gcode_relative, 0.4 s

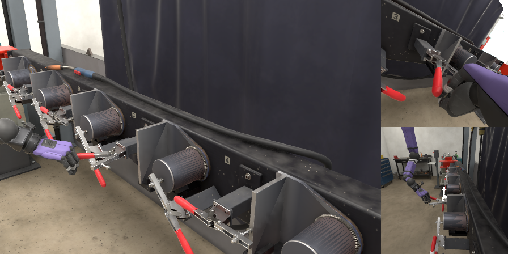R 226 198 860, 3 40 -92, 68 67 32, 0, tips 14 46 121, 22 53 121, 4 51 123, -13 52 120, -28 53 107. Base. Camera 1281 -209 1436, -70 60 -38, 65 76 0

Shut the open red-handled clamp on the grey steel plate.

G91 G1 X-48.5 Y26.4 Z0.1 A1.3 B-0.2 C8.9 S0.0
M100 (thumb) 6.1 33.9 -23.2
M100 (index) -2.1 -18.9 -9.0
M100 (middle) 0.9 -10.8 -5.4
